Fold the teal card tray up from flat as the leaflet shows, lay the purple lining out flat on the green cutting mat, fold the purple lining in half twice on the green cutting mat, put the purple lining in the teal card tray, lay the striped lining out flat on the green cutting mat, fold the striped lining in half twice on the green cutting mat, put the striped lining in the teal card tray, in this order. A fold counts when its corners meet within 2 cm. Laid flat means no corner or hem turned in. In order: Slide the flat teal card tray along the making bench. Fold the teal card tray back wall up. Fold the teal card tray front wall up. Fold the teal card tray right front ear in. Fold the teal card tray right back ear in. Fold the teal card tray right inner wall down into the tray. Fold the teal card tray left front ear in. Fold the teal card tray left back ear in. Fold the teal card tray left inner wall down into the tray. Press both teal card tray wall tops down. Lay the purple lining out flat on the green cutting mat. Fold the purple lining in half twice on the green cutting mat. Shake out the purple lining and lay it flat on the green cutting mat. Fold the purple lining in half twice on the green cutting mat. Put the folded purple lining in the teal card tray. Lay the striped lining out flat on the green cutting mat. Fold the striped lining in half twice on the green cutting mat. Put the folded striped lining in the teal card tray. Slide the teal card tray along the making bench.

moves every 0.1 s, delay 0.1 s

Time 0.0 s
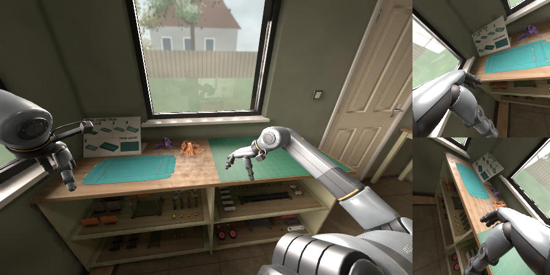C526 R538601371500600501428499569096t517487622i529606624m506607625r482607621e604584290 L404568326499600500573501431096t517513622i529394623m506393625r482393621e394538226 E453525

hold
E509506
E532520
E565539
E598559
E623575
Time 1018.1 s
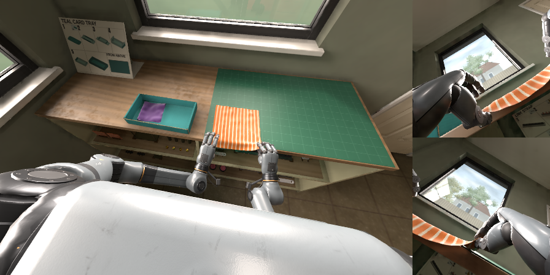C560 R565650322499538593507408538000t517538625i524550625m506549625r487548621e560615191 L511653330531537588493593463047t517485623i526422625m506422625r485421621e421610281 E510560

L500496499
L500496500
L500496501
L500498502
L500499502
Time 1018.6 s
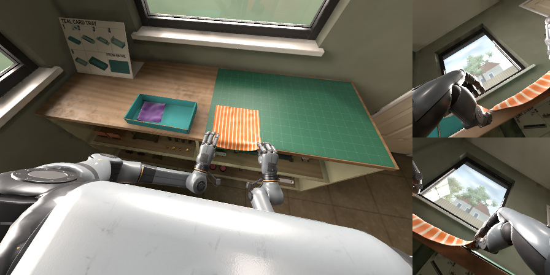C560 R565650322499538593507408538000t517538625i524550625m506549625r487548621e560615191 L511650330531537588494593463047t517485623i526422625m506422625r485421621e419609281 E510560

L501499503
L501499503
L501499502
hold
L500500501
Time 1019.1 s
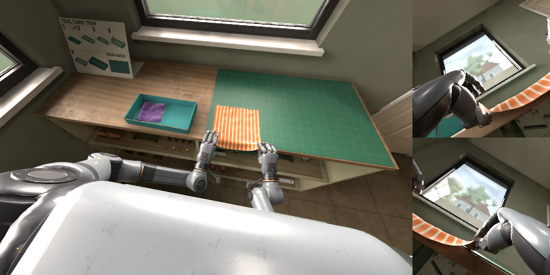C560 R565650322499538593507408538000t517538625i524550625m506549625r487548621e560615191 L512650331531537588494593463047t517485623i526422625m506422625r485421621e420609282 E510560

hold
hold
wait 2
L500501499t500495500i500505500m500505500r500505500
L501503497
L501505496t500495500i500505500m500505500r500505500
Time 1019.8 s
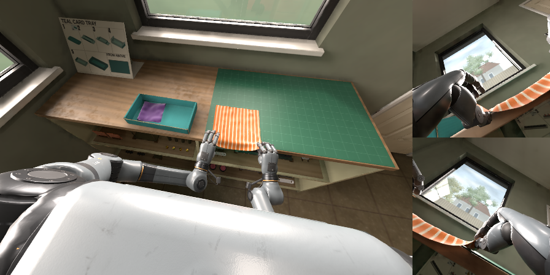C560 R565650322499538593507408538000t517538625i524550625m506549625r487548621e560615191 L512650331531537588494593464043t517483623i526424625m506424625r485424621e420609282 E510560

L500505497t500496500i500505500m500505500r500505500
L500505497t500496500i500505500m500505500r500505500
L500504497i500505500m500505500r500505500
L500503498t500496500i500505500m500505500r500505500
Lt500496500i500505500m500505500r500505500
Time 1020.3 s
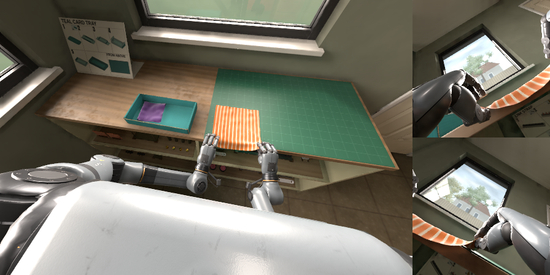C560 R565650322499538593507408538000t517538625i524550625m506549625r487548621e560615191 L512653330531537588494593464028t517477623i525432625m506432625r486432621e421610281 E510560

Lt500496500i500505500m500505500r500505500
Lt500496500i500505500m500505500r500505500
Lt500496500i500505500m500505500r500505500
Lt500496500i499505500m500505500r500505500
Lt500495500i499505500m500506500r500505500
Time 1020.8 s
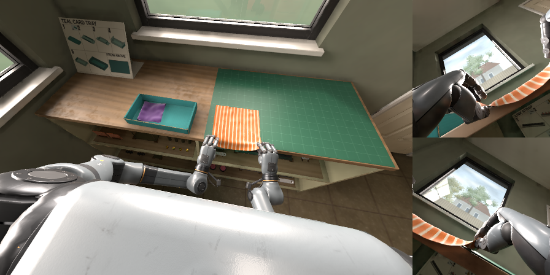C560 R565650322499538593507408538000t517538625i524550625m506549625r487548621e560615191 L512653329531537588494593464015t517471624i525440625m506440625r486440621e421610281 E510560

Lt500495500i499506500m500506500r500505500
Lt500495500i499506500m500506500r500505500
Lt500495500i499506500m500506500r500505500
Lt500495500i499506499m500506500r500505500
Lt500495500i499506499m500506500r500505500
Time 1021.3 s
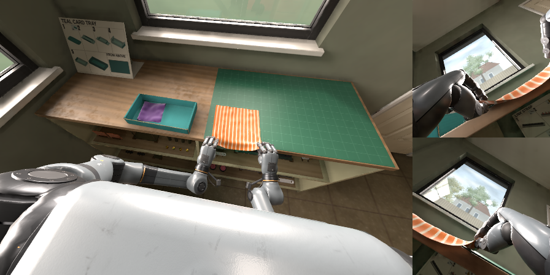C560 R565650322499538593507408538000t517538625i524550625m506549625r487548621e560615191 L512653330531537588494593464000t517464624i524448625m506449625r487447621e421610281 E510560

Lt500495500m500504499r500505500
hold
Lt501492498i500504499m500504498
Lt501488496i499507498m500505498
Lt501484494i499509496m500506497
hold
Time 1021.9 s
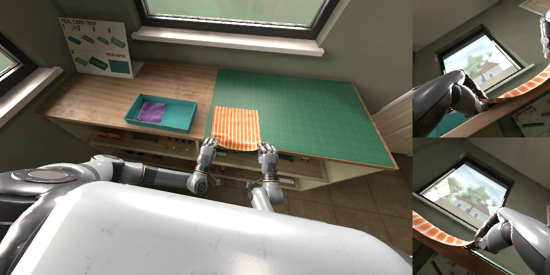C560 R565650322499538593507408538000t517538625i524550625m506549625r487548621e560615191 L512653330531537588494593464000t517463625i524449625m506451625r487452621e421610281 E510560

hold
Li499509497
hold
hold
hold
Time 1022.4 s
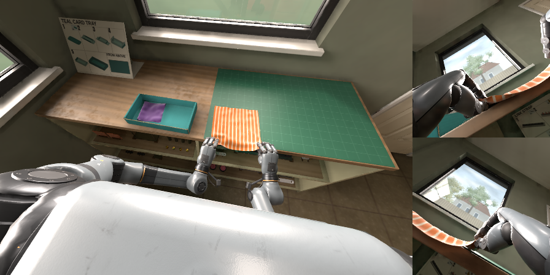C560 R565650322499538593507408538000t517538625i524550625m506549625r487548621e560615191 L512653330531537588494593464000t516462624i524449625m506452625r487452621e421610281 E510560

hold
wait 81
R500498501499500500500 L500496501
R500496502498500501500 L500492502499500500500
R500495503496500501500 L501490503497500500500
R501495504495500501500 L501489504496500500500
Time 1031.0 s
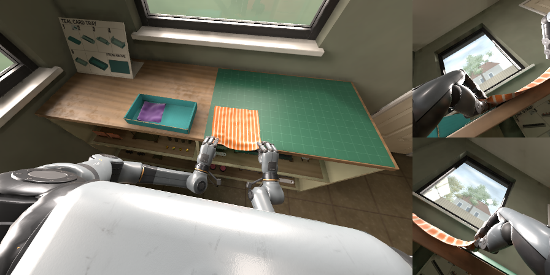C560 R565649323498540592507408540000t517538625i524550625m506549625r487548621e560614191 L512651330531538587493592462000t516462624i524450625m506452625r487452621e420610281 E510560

R501493505494500501500 L501489504495500501500
R501493505493500501500 L500490505493500501500
R500493505492500501500 L500491506493500501500
R500492506492500501500 L500491506493500502500
R500492506493500502500 L501491506492500501500e494493505
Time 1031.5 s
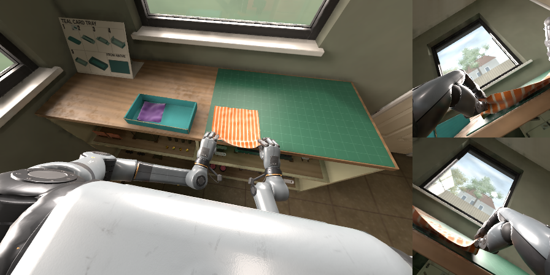C560 R566646326497552585509415552000t517538625i524550625m506549625r487548621e557614189 L512645333530550581491586451000t516462624i524450625m506452625r487452621e415606282 E510560

R501492506493500502500 L501492506492500501500
R501492507492500501500 L502492506493500501500
R501493508492500501500 L501492506493500501500
R501493508493500501500 L501493507492500501500
R501494508493500501500 L501493508492500502500
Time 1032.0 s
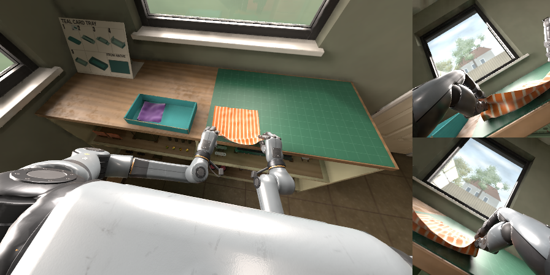C560 R566643329495563578511423563000t517538624i524550625m506550625r487548621e554615191 L513642336529560574490579440000t516462624i524450625m506452625r487452621e412604284 E510560

R501494509492500501500 L501493509493500502500
R502494509492500501500 L501494509493500501500
R502494509492500501500 L501494509492499501500
R501494509493500502500 L502494508492500501500
R501494509493500502500 L501494509492500501500
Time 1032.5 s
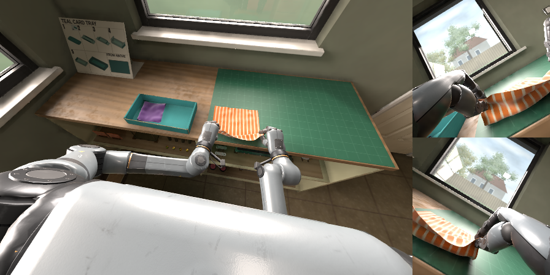C560 R567640333494573568512433573000t516539624i524551625m506550625r487548621e550617196 L514639340527572564488569428000t516462624i524450625m506452625r487452621e411601285 E510560

R502494509492500501500 L501494509492500502500
R502495510492500501500 L501494509493500502500
R501494510492500501500e503506517 L501495509493500501500t502486496
R501495510492501501500e507506516 L502495509492500501500
R502496510493501501500 L502494510492500501500
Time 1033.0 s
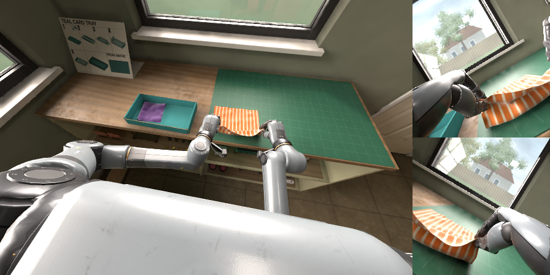C560 R567637339492583555515446583000t516539624i524551625m506550625r487548621e551621207 L514636345525582552486556418000t517462624i524449625m506452625r487452621e410599289 E510560

R502496511493500501500e511505518 L501495510492500502500e502493510
R502496511492500501500e515504519 L501496511493499502500
R502497511492500501500 L502497511493499501500
R501497511493500501500e516503520 L502497511492500501500
R501497512493500501500 L501497511492500501500
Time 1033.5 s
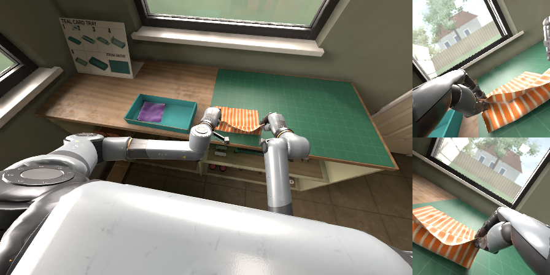C560 R568636343490589545516457589000t516539624i524551625m506550625r487548621e556623215 L515635350523588541486545412000t517462624i524449625m506452625r487452621e411596292 E510560

R502498512492500501500e518502522 L501497511492500501500
R502497512492500502500e520500522 L502497512492500502500
R502497512492500502500t502514495e519499522 L502497513493500502500
R502499512493500501500e517498522 L502498512493500501500
R502499513493500501500e517497522 L502499512492500501500
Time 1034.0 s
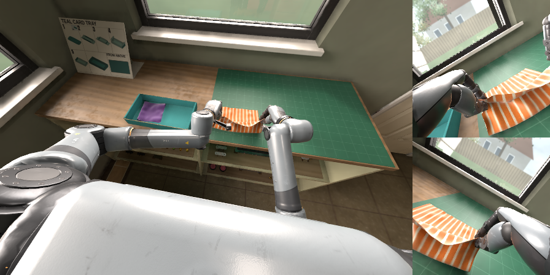C560 R569634350488595530517472595000t516539624i524551625m506550625r487548621e568623229 L516633357521594526485530406000t517461624i524449625m506451625r487452621e414592299 E510560

R501501513492500501500e516496523 L502500513492500502500
R503502514492500501500 L502501514492500501500
R503503514493500501500e511495524 L502503515492500501500
R502503515493500501500 L502503516493500501500
R502504515493500501500 L502504516493500501500
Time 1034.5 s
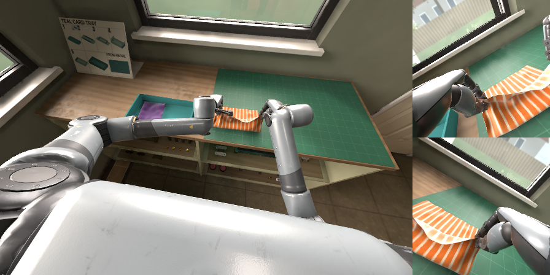C560 R570635357486597518517485597000t516539624i524551625m506550625r487548621e574621239 L517634363518597513484516403000t517461624i524449625m506451625r487452621e417589303 E510560

R502505516492500502500 L502505515492500502500
R502506516492500502500 L503506516492500502500m500505497e512491511
R503507516493500501500 L503507517493500501500
R503508515494500501500 L503508516493500501500
R503508514494500501500 L502509514494500501500
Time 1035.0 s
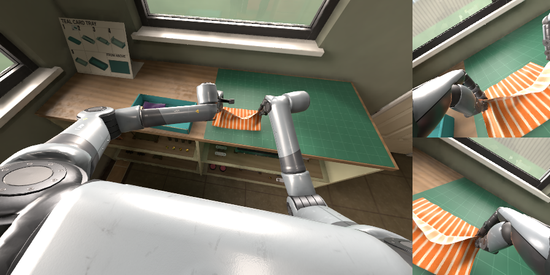C560 R571639365483598503517500599000t516539624i524551625m506550625r487548621e575617253 L518638372516599499483502401000t517461624i524449625m506451625r487452621e423586308 E510560

R502508513494500501500 L502508513495500501500
R502509511495500500500 L501508512495500501500
R502508510497500500500 L501507510496500501500
R501506508498500500500 L501506509
R501503504 L501504505499500500500
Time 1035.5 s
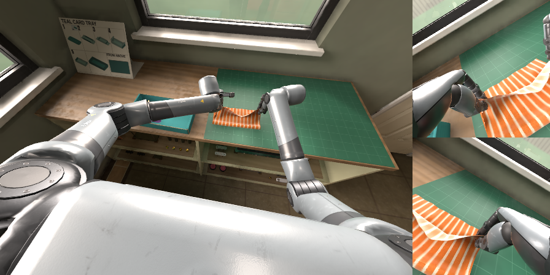C560 R573644371482598494517509598000t516540624i524551625m506550625r487548621e576612263 L519643378514598490483492402000t517461624i524449625m506451625r487452621e431584312 E510560

R500500501 L500501501
hold
hold
hold
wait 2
L499500500
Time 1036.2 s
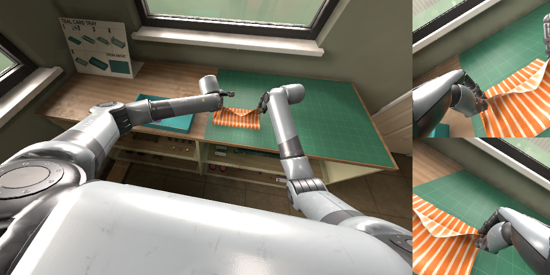C560 R573644372482598494517509598000t516540624i524551625m506550625r487548621e576612264 L519643379514598489483492402000t517461624i524449625m506451625r487452621e431585312 E510560

hold
hold
hold
hold
R500500500
L500500500
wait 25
R500500500 L500500500
R500500501499500500500
R500500502 L500500501499500500500
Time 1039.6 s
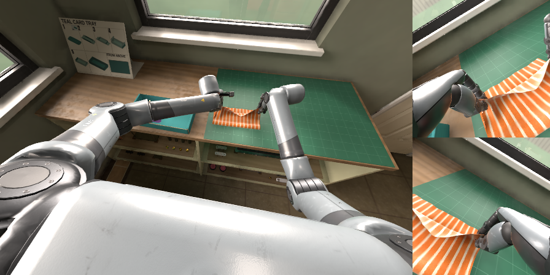C560 R573644372482598493517510598000t516540624i524551625m506550625r487548621e576612264 L519643379514598489483492402000t517461624i524449625m506451625r487452621e431585312 E510560

R500500502498500501500 L500501503498500500500
R500501503497500501500 L499500504497500501500
R501501504497500501500 L499500503497500501500
R500500504497500500500 L499501504497500500500
R501500504496500500500 L499501504496500500500
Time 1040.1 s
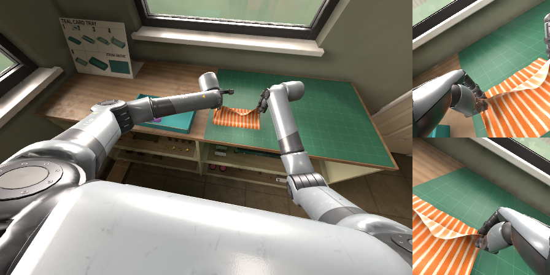C560 R573645373481598489517514598000t516540624i524551625m506550625r487548621e576610267 L519644380514598485484487402000t517461624i524449625m506451625r487452621e433584313 E510560

R500500504496500501500 L500500504496500501500
R501501504497500501500 L500501504497500501500
R500501504497500500500 L499501504497500501500
R500501503497500500500 L499501503497500501500
R500500503498500500500 L499500503497499500500
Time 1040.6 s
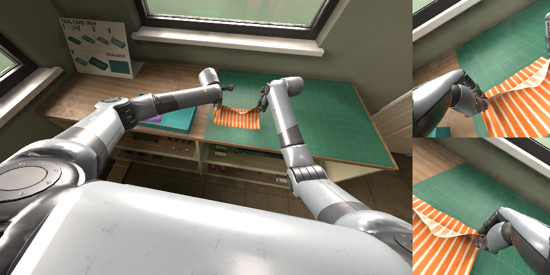C560 R573645375480596482517521596000t516540624i524551625m506550625r487548621e576606273 L518644383512597478484480403000t517461624i524449625m506451625r487452621e436582314 E510560

R500500502498500500500
L500500501499500500500
R500499500
hold
hold
hold
